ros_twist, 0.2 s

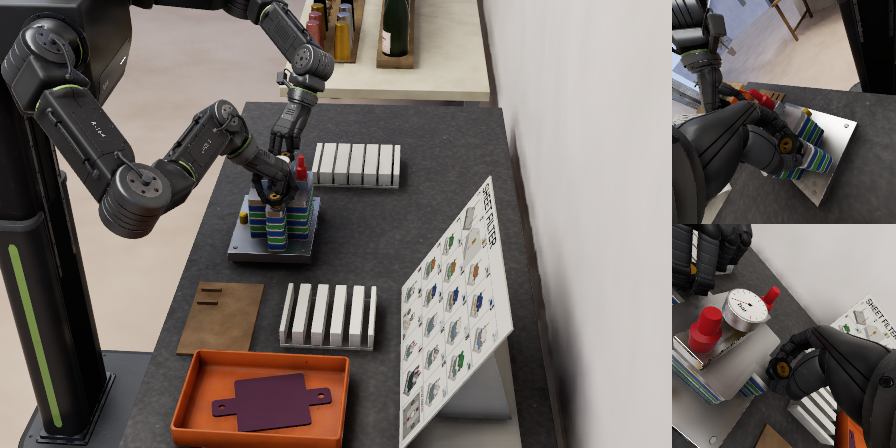R 440 -86 952, 0 0 -100, 99 16 0, 27, tips 10 20 104, 21 59 105, 6 61 105, -9 36 47, -18 35 43. L 440 79 952, 0 0 -100, 45 89 0, 27, tips 15 -19 105, 20 -60 106, 5 -58 106, -9 -36 47, -18 -35 43. Base. Camera 698 -1558 1882, -8 83 -56, 100 8 -1

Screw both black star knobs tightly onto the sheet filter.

right_twist: {linear: {x: 0.005, y: 0.001, z: -0.003}, angular: {x: 0.01, y: 0.01, z: 0.18}}
right_gripper: {position: 0.029}
right_thumb: {thumb_x: 0.000, thumb_y: -0.006, thumb_z: 0.000}
right_index: {index_x: 0.000, index_y: 0.011, index_z: 0.000}
right_middle: {middle_x: -0.005, middle_y: 0.006, middle_z: 0.000}
right_ring: {ring_x: 0.000, ring_y: 0.000, ring_z: 0.000}
right_little: {little_x: 0.000, little_y: 0.000, little_z: 0.000}
left_twist: {linear: {x: -0.001, y: 0.000, z: 0.004}, angular: {x: -0.01, y: 0.00, z: 0.15}}
left_gripper: {position: 0.029}
left_thumb: {thumb_x: -0.006, thumb_y: 0.006, thumb_z: 0.000}
left_index: {index_x: 0.000, index_y: -0.008, index_z: 0.001}
left_middle: {middle_x: 0.002, middle_y: -0.006, middle_z: 0.001}
left_ring: {ring_x: 0.000, ring_y: 0.000, ring_z: 0.000}
left_little: {little_x: 0.000, little_y: 0.000, little_z: 0.000}
cmd_vel: {linear: {x: 0.000, y: 0.000}, angular: {z: 0.00}}
